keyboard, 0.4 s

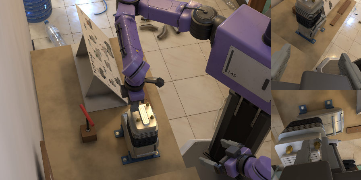R 50 1280 880, 0 100 0, -26 0 97, 23. L 313 1227 664, -53 59 61, 75 0 66, 94. Base. Camera 1592, 4 80 60, 100 -5 0

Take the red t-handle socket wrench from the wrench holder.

R> a19 r27 w7 e7 z13
